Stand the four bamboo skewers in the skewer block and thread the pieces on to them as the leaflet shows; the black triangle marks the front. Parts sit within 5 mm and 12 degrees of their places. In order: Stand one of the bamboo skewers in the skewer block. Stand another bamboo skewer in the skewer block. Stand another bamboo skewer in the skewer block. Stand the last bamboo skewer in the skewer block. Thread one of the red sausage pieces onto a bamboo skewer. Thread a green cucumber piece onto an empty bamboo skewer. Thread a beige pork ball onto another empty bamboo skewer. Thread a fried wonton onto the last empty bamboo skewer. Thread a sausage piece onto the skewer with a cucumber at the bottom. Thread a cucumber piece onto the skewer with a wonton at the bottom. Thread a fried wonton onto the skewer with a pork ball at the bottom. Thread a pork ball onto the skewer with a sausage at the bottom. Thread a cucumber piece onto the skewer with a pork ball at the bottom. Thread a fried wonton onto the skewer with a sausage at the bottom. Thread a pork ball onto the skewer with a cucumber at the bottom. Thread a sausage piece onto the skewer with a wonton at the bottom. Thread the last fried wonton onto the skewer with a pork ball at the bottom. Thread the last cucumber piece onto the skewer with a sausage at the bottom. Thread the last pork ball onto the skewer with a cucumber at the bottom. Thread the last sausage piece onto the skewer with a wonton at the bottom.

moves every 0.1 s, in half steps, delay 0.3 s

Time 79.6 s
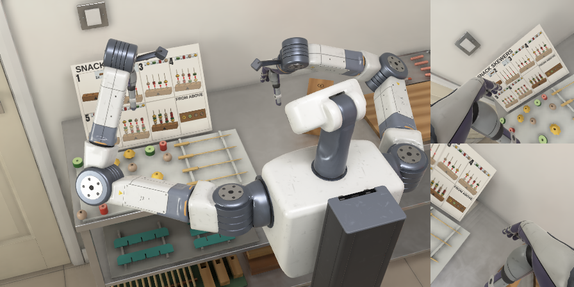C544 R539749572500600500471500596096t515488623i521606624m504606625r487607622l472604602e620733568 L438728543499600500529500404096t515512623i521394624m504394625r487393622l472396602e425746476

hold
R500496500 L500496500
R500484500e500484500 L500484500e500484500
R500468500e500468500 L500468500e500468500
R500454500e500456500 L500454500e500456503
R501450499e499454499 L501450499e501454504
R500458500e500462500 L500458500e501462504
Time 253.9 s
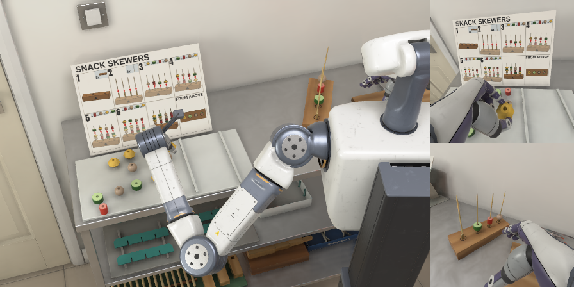C544 R624774594452588498470486594096t515488623i521606624m504606625r487607622l472604602e723731525 L462777543539587530562500421014t515475624i515435625m506456567r490459560l478460554e489771439

L549474573503510500500e454472553
L552476573501512501500
L556476571500512500500
L557476570500510500500
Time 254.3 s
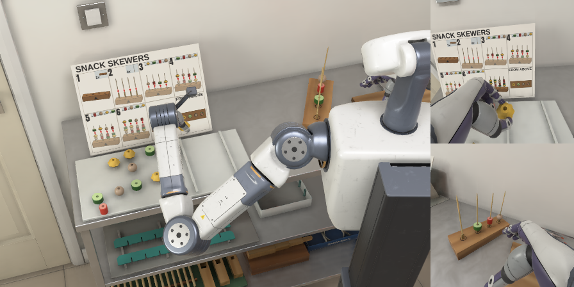C544 R624774594452588498470486594096t515488623i521606624m504606625r487607622l472604602e723731525 L472770559542587527555500417014t515475624i515435625m506456567r490459560l479460554e479768451

L562476569500510500500
L564478560501512499500
L566480550501512499500
L570478543501510499500
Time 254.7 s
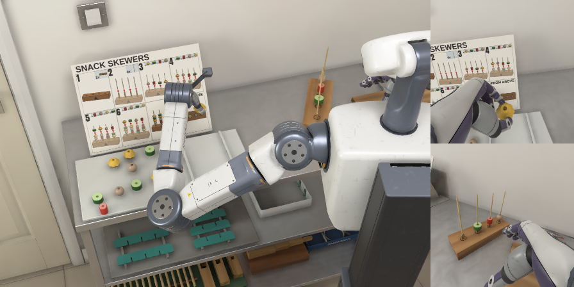C544 R624774594452588498470486594096t515488623i521606624m504606625r487607622l472604602e723731525 L485765575543587523548500412014t515475624i515435625m506456567r490459560l479460554e469759464

L573478537503510500500e472426548
L575478529501510501500
L575478520500510500500
L562480513501510499500
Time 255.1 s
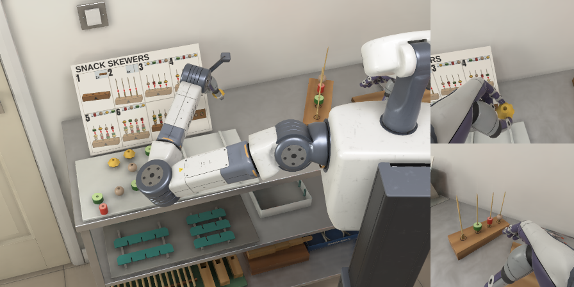C544 R624774594452588498470486594096t515488623i521606624m504606625r487607622l472604602e723731525 L500760585546587520541500409014t515475624i515435625m506456567r490459560l479460554e462747476

L545486508501506499500e495352523
L541488507501506499500e506354525
L550488506500508500500e515392537
L568486508499508499500
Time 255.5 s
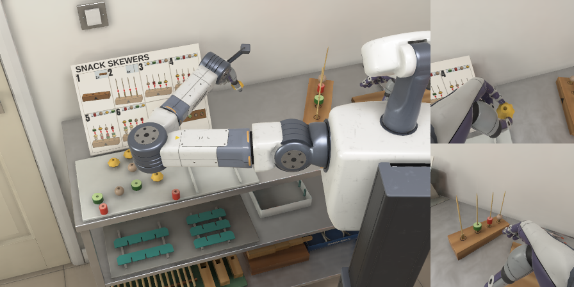C544 R624774594452588498470486594096t515488623i521606624m504606625r487607622l472604602e723732525 L514756589546587517534500406014t515475624i515435625m506456567r490459560l479460554e457725485

L584482509499510499500
L592482509500510500500
L593484507501510499500
L592486509501510499500
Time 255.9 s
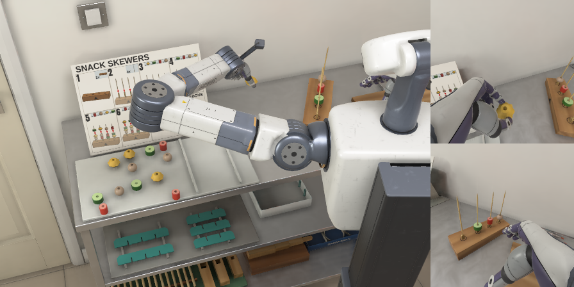C544 R624774594452588498470486594096t515488623i521606624m504606625r487607622l472604602e723731525 L526753591547587514529500404014t515475624i515435625m506456567r490459560l479460554e460698493

L589490512500508500500
L586496517500508500500
L582502522501508499500
L577502522501506499500
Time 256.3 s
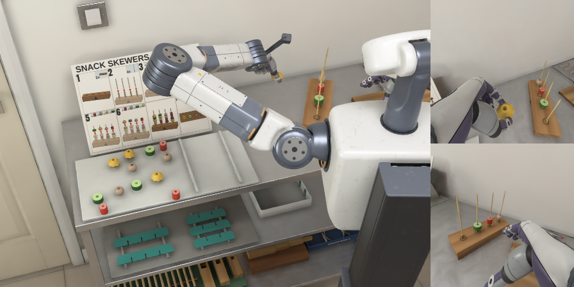C544 R624774594452588498470486594096t515488623i521606624m504606625r487607622l472604602e723731525 L547750593548587511522500402014t515475624i515435625m506456567r490459560l479460554e469683507

L570502517500504500500
L558502515
L547502509500502500500
L534500508
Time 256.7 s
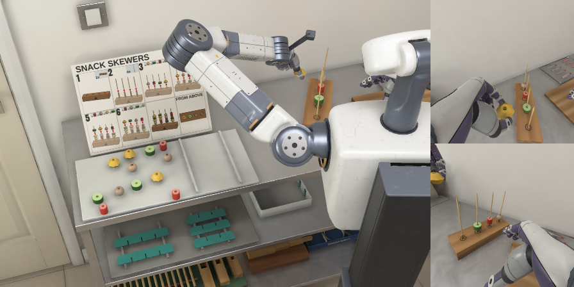C544 R624774594452588498470486594096t515488623i521606624m504606625r487607622l472604602e723731525 L564750597549587509517500401014t515475624i515435625m506456567r490459560l479460554e481677522

L524500507
hold
hold
hold
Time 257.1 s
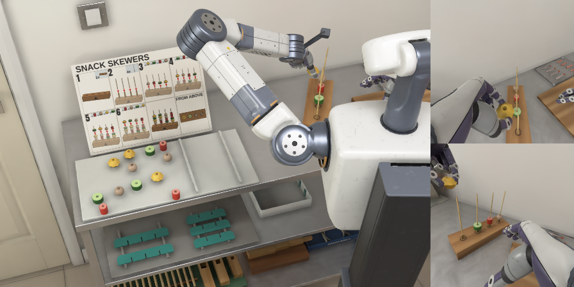C544 R624774594452588498470486594096t515488623i521606624m504606625r487607622l472604602e723731525 L574751599549587508516500401014t515475624i515435625m506456567r490459560l479460554e489675531

hold
hold
L501500501
L506500500
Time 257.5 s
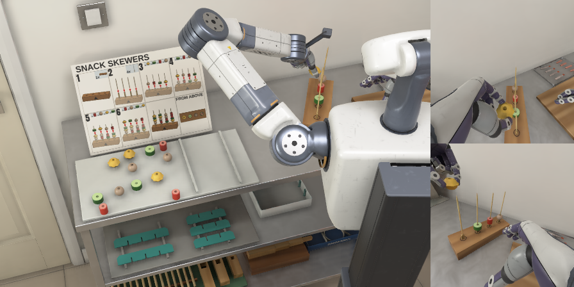C544 R624774594452588498470486594096t515488623i521606624m504606625r487607622l472604602e723731525 L574751599549587508516500401014t515475624i515435625m506456567r490459560l479460554e490675532

L511500497
L517500497
L523500497
L520502497
L517502497
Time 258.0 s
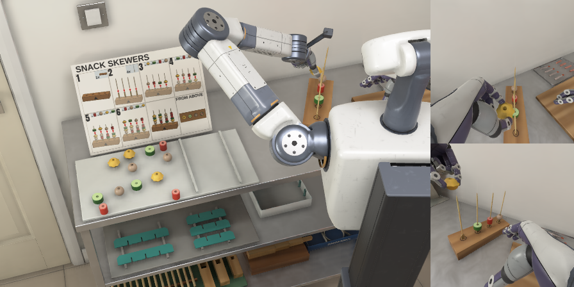C544 R624774594452588498470486594096t515488623i521606624m504606625r487607622l472604602e723731525 L576751599549587508516500401014t515475624i515435625m506456567r490459560l479460554e491675532

L510504498
L504506499
L500506500
L500508500
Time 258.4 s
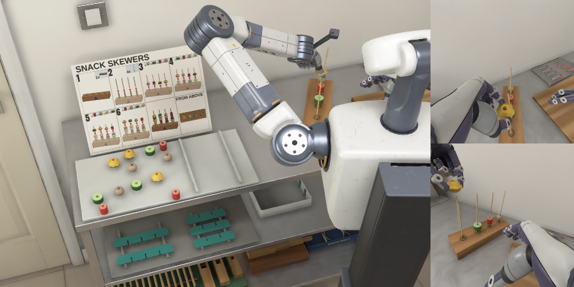C544 R624774594452588498470486594096t515488623i521606624m504606625r487607622l472604602e723731525 L580751598549587508516500401014t515475624i515435625m506456567r490459560l479460554e494674535

L500512503
L501516501
L500516500
L500514497
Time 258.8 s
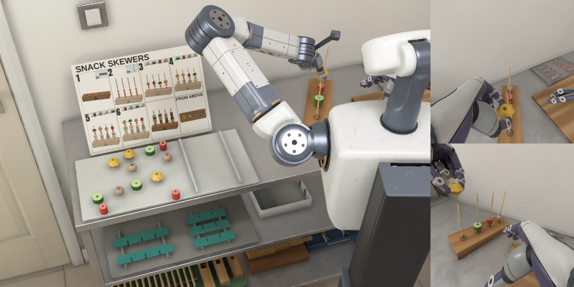C544 R624774594452588498470486594096t515488623i521606624m504606625r487607622l472604602e723731525 L580753598549587508516500401014t515475624i515435625m506456567r490459560l479460554e494676536

L499512499
L500512500
L500514500
L501514499
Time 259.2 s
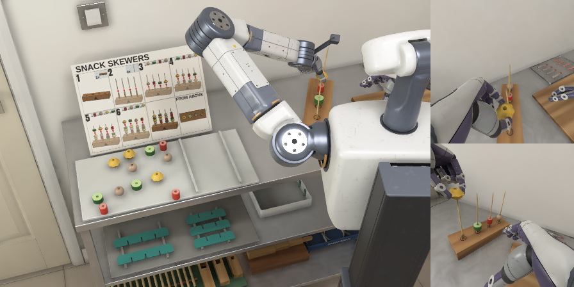C544 R624774594452588498470486594096t515488623i521606624m504606625r487607622l472604602e723731525 L581756598549587508516500401014t515475624i515435625m506456567r490459560l479460554e494677537

L500514500
L500512500
hold
hold
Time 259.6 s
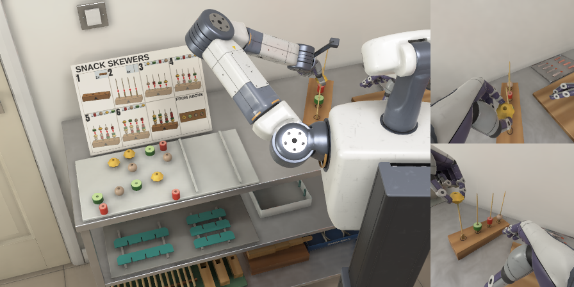C544 R624774594452588498470486594096t515488623i521606624m504606625r487607622l472604602e723731525 L581758598549587508516500401014t515475624i515435625m506456567r490459560l479460554e494680538

hold
L500506500
L500512500
L501520501
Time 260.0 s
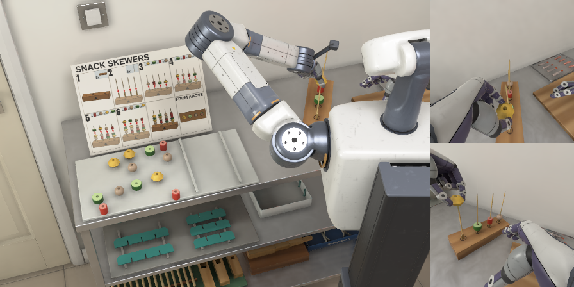C544 R624774594452588498470486594096t515488623i521606624m504606625r487607622l472604602e723731525 L581760598549587508516500401014t515475624i515435625m506456567r490459560l479460554e494681539

L501524501
L503530500
L503532500
L504530501
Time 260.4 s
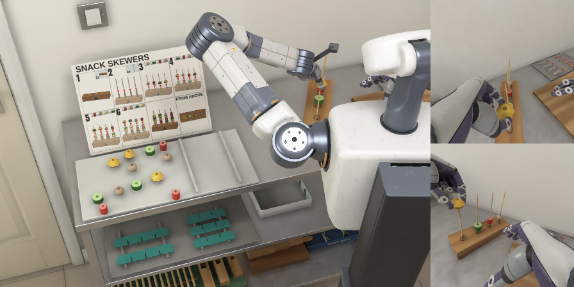C544 R624774594452588498470486594096t515488623i521606624m504606625r487607622l472604602e723731525 L581763598549587508516500401014t515475624i515435625m506456567r490459560l479460554e494683540

L504526501
L503520500
L501516499
hold
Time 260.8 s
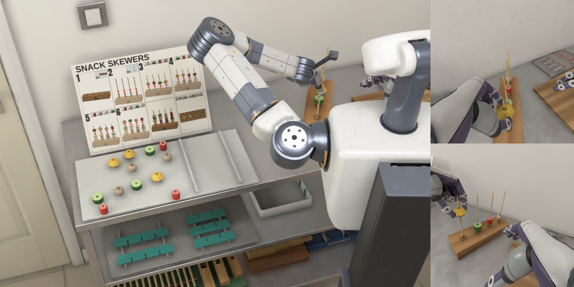C544 R624774594452588498470486594096t515488623i521606624m504606625r487607622l472604602e723731525 L582770599549587508516500401014t515475624i515435625m506456567r490459560l479460554e494688543

hold
hold
L500502500
R500498500e500506500 L500508500e497510497
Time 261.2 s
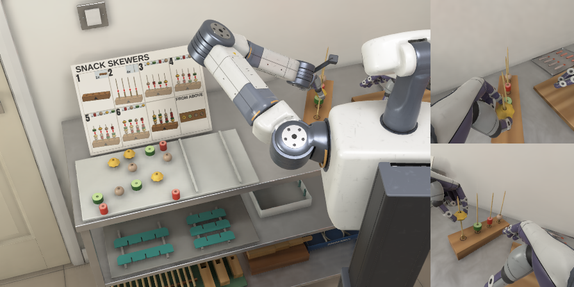C544 R624774594452588498470486594096t515488623i521606624m504606625r487607622l472604602e723731525 L582772598549587508516500401014t515475624i515435625m506456567r490459560l479460554e495690544

Re501512501 L499516501e497518497
Re503514500 L499524501e499524499
Re501516501 L500530500e500530500
Re501520501 L501534499e500534500
Re501522501 L500538500e499538499
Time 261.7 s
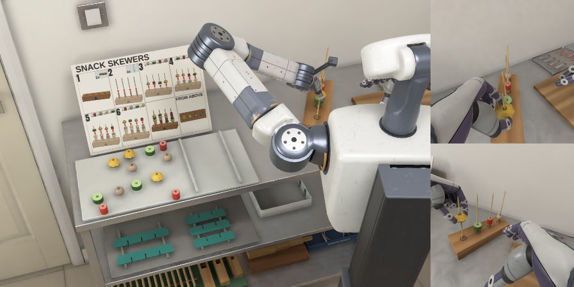C544 R624774594452588498470486594096t515488623i521606624m504606625r487607622l472604602e723732525 L582775599549587508516500401014t515475624i515435625m506456567r490459560l479460554e494693544

Re501522501 L500538500e499538499
Re501522501 L500536500e499534499
R500500500e501520501 L500530500e500530500
Re500516500 L500524500e500524500
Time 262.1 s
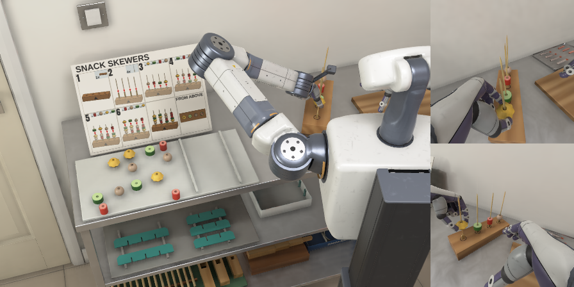C544 R624774594452588498470486594096t515488623i521606624m504606625r487607622l472604602e724737525 L582783598549587508516500401014t515475624i515435625m506456567r490459560l479460554e494700544

Re500512500 L500518500e499518499
R500502500 L500512500
hold
hold
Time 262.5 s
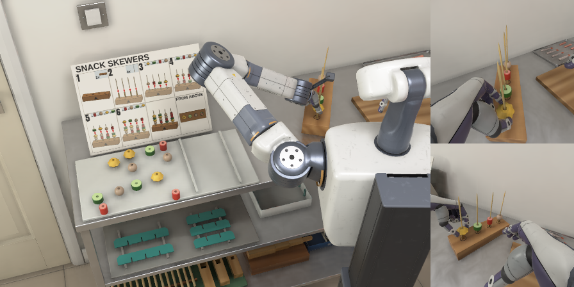C544 R624774594452588498470486594096t515488623i521606624m504606625r487607622l472604602e724741525 L582789598549587508516500401014t515475624i515435625m506456567r490459560l479460554e494707544

hold
Lt500497499i501503500
Lt500499500i500501500
Lt500501500i500499500
Lt500504500i500497499
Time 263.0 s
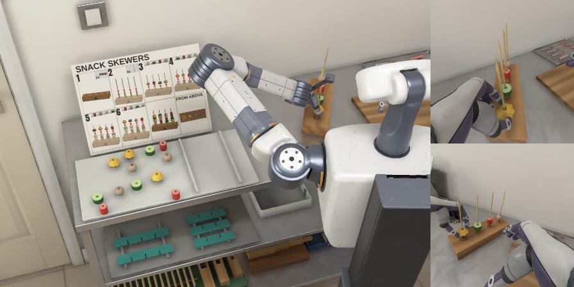C544 R624774594452588498470486594096t515488623i521606624m504606625r487607622l472604602e724742525 L582790598549587508516500401014t515475624i515435625m506456567r490459560l479460554e494708544

Lt500505500i500495500
Lt500507500i500491500m500500502r500500502l500500502
Lt500504500m500501503r500501503l500502503
Lm500500505
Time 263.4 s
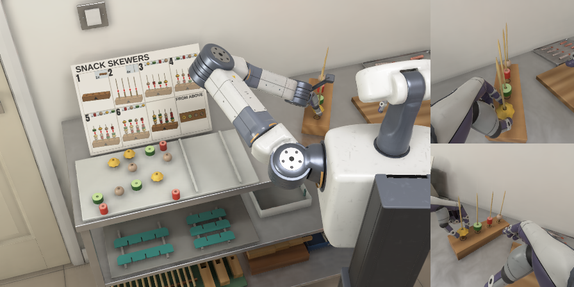C544 R624774594452588498470486594096t515488623i521606624m504606625r487607622l472604602e724742525 L582790598549587508516500401016t515476624i515433625m506457567r490459560l479460554e494708544

L499500499m500500505r500500502l501501503
L491498497r500500502
L484498496
L474496495r500500502
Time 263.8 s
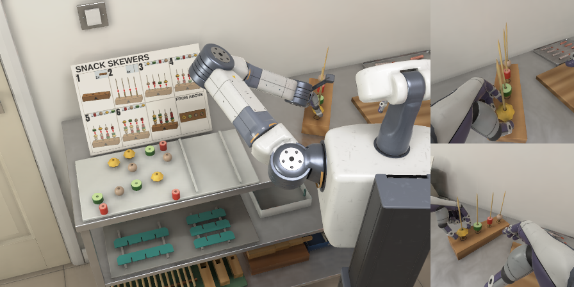C544 R624774594452588498470486594096t515488623i521606624m504606625r487607622l472604602e724742525 L582790598549587508516500401026t515482624i515425625m506457571r491460563l478461557e494708544

L467494496l500500501
L460490498
L458488501
L462486505
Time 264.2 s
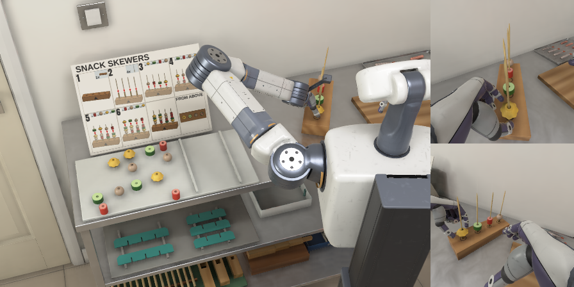C544 R624774594452588498470486594096t515488623i521606624m504606625r487607622l472604602e724742525 L579789598549587508516500401027t515482624i515424625m506457574r491460565l479461559e492708542

L466484509
L473486507
L483490506
L492496503
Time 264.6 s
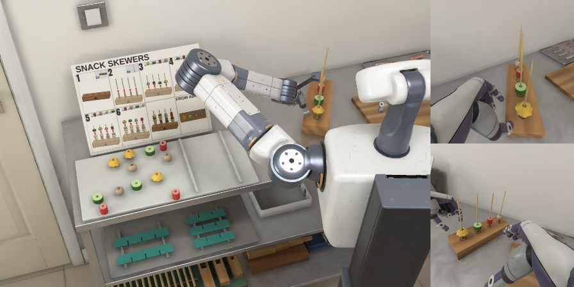C544 R624774594452588498470486594096t515488623i521606624m504606625r487607622l472604602e724742525 L570787598549587508516500401027t515482624i515424625m506457574r491460566l479461560e485706536

hold
hold
L500500500
L500496500
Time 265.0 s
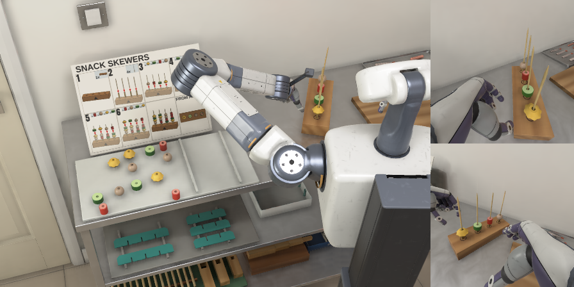C544 R624774594452588498470486594096t515488623i521606624m504606625r487607622l472604602e724742525 L566785599549587508516500401027t515482624i515424625m506457574r491460566l479461560e483704533

Re500494500 L500488500e500486500
R500502500e499486499 L500480500e500476500
Re500482497 L500472500e499470501
Re500482497 L500468500e499468501
Re499478499 L500464500e500464500
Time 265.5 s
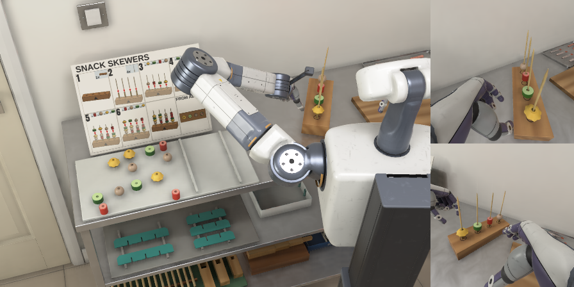C544 R624774594452588498470486594096t515488623i521606624m504606625r487607622l472604602e724741525 L566783599549587508516500401027t515482624i515424625m506457574r491460566l479461560e483703532

Re499478499 L500464500e500462500
R500500500e499478499 L500464500e500464500
Re499480499 L500466500e500466500
R500500500e499484499 L500472500e500472500
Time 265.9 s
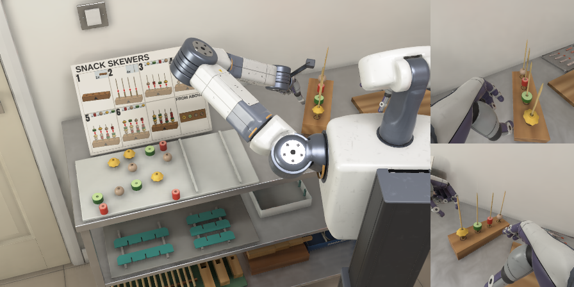C544 R624774594452588498470486594096t515488623i521606624m504606625r487607622l472604602e724737525 L566775599549587508516500401027t515482624i515424625m506457574r491460566l479461560e483696533

Re499486499 L500478500e500476500
R500498500 L500486500
hold
hold
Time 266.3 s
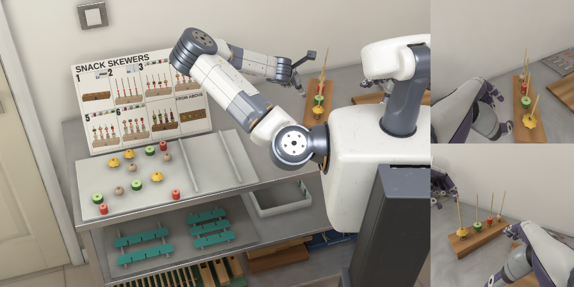C544 R624774594452588498470486594096t515488623i521606624m504606625r487607622l472604602e723733525 L566768599549587508516500401027t515482624i515424625m506457574r491460566l479461560e483689533

hold
hold
L494498497t500496500i500504500
L486498495m500500499r500500499l500500499
L476498490500498500500t500497500m500499500r499500500l500499500
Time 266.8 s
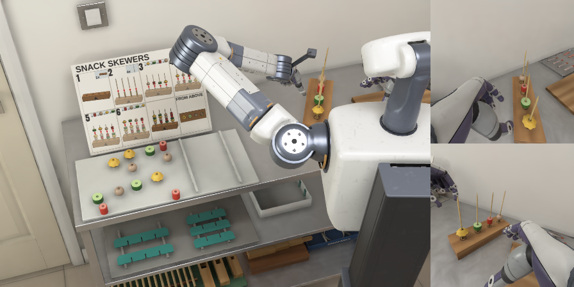C544 R624774594452588498470486594096t515488623i521606624m504606625r487607622l472604602e723732525 L566767599549587508516500401027t515482624i515424625m506457574r491460566l479461560e484687532

L464498488500496500500t500497500i500502500l500500499
L456496485500494500500t500501500i500499500m500500501l500500501
L449496481500492500500t500497500i500504500m500500499r500500499l500500499
L438496481500488500500t500501500i500500501m500500501r501500500l500500501
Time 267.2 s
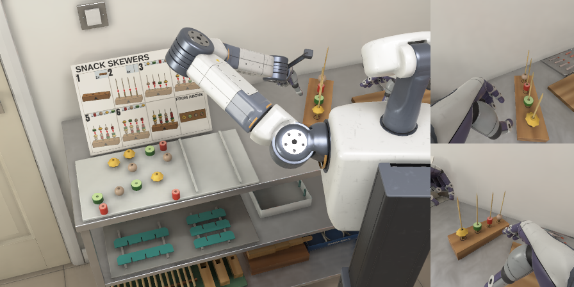C544 R624774594452588498470486594096t515488623i521606624m504606625r487607622l472604602e723732525 L562767598549587508517500401022t515479624i515428625m506456574r490460566l479461559e481687530

L426496481500486500500
L416496486500480500500i500498500m500500501r500500501
L414496494500474500500
L409496501500468500500l500500499
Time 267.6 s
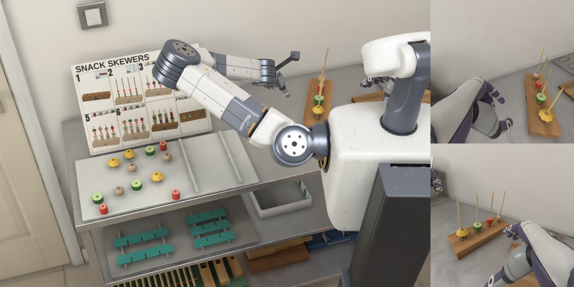C544 R624774594452588498470486594096t515488623i521606624m504606625r487607622l472604602e723732525 L549766594548587512524500403020t515478624i515429626m506456574r490460565l479461560e473689520

L408496505500466500500
L407498504499466501500
L407500501499468501500
L409498493500470500500
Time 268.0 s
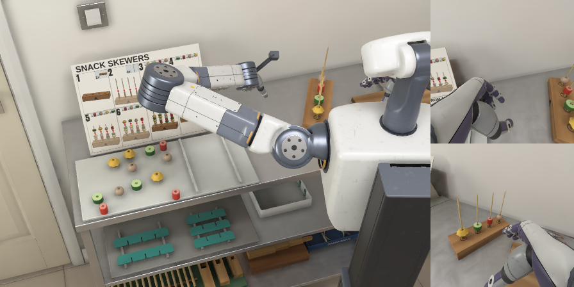C544 R624774594452588498470486594096t515488623i521606624m504606625r487607622l472604602e723732525 L530765593545587522544500410022t515479624i515428625m506456574r490460566l479461560e464695506

L412498484500474500500
L418502476500480500500e485630424
L422506468500484500500
L425510460500486500500e519644426
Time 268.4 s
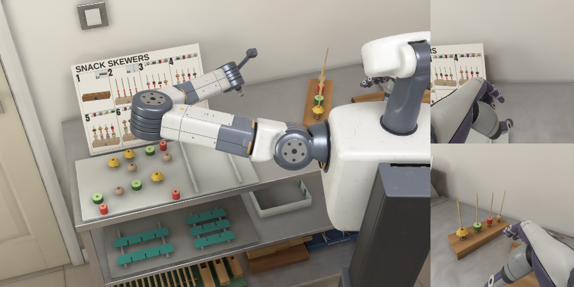C544 R624774594452588498470486594096t515488623i521606624m504606625r487607622l472604602e723732525 L510765593539587531563500422022t515479624i515428625m506456574r490460566l478461559e459706493

L424512454499486501500
L427516446500488503500
L428518439501488501500
L427520434500488500500
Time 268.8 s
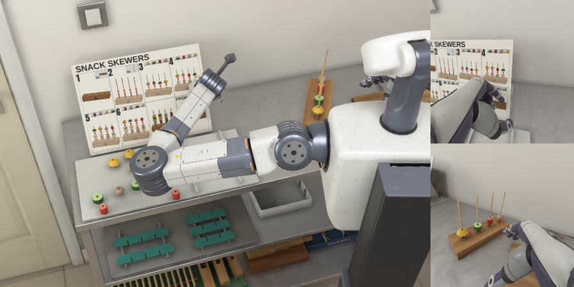C544 R624774594452588498470486594096t515488623i521606624m504606625r487607622l472604602e723731525 L493766585536586536572499430022t515479624i515428625m506456574r490460566l478461559e459736477

L427520437499490501500e537540430
L431520439499490501500
L434520439500490500500
L436518437500490500500
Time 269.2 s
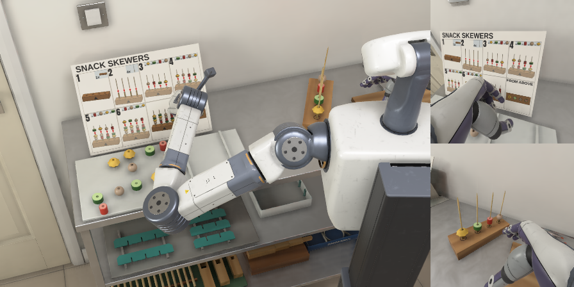C544 R624774593452588498470486594096t515488623i521606624m504606625r487607622l472604602e723731525 L477770572532586539578499437022t515479624i515428625m506456574r490460566l478461559e467754460

L437514436500492500500e533512446
L440512436500492500500
L440514436500492500500
L443514433500492500500
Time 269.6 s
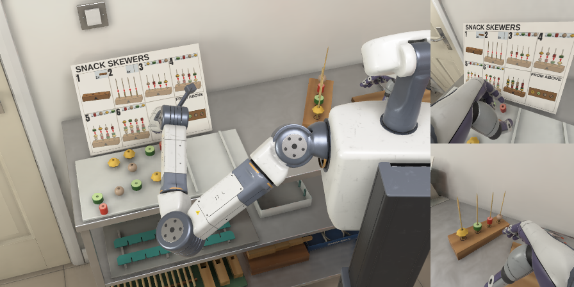C544 R624774594452588498470486594096t515488623i521606624m504606625r487607622l472604602e723731525 L462774558529587541582500443022t515479624i515428625m506456574r490460566l478461559e476761447

L441514429499492501500
L441512426499492501500
L441514426500492500500e539522477
L442512427500492500500
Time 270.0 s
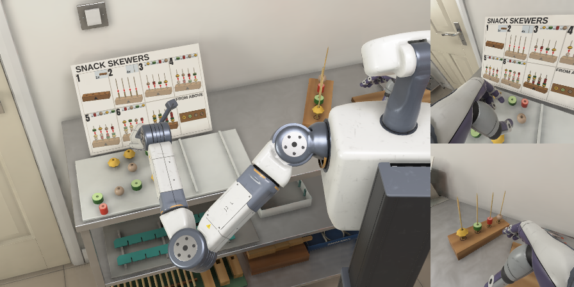C544 R624774594452588498470486594096t515488623i521606624m504606625r487607622l472604602e723731525 L449777544527587542585499448022t515479624i515428625m506456574r490460566l478461559e483763437

L444512429500494500500
L444512429500494500500
L445516430500494500500
L447518434500494500500
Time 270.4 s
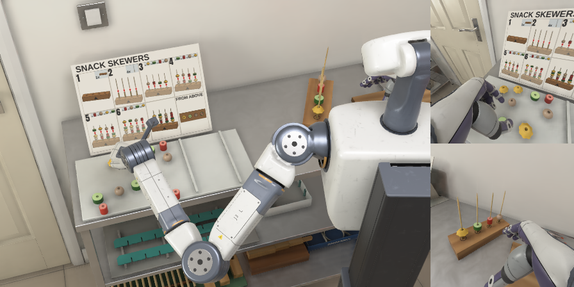C544 R624774594452588498470486594096t515488623i521606624m504606625r487607622l472604602e723731525 L435780526524587544588500453022t515479624i515428625m506456574r490460566l478461559e492765429

L447518437500492500500
L447524443499492501500
L451532450499494501500
L458538460500496500500
